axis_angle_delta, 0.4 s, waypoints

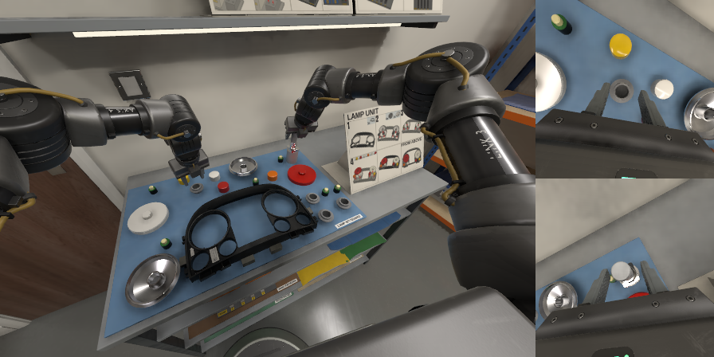R 754 -295 139, 59 -5 -81, -9 -100 -1, 54. L 665 125 70, 31 14 -94, 42 -91 0, 50. Base. Head -14 43. Camera 131 -21 519, 71 -18 -68, -25 -97 0

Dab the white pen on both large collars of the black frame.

right position: -0.1 0.0 -0.2; rotation: -0.34 -0.87 0.35 0.1; gripper: 1.4
left position: 0.0 0.0 0.0
base: 0.0 0.0 0.0
head: 0.0 -0.1
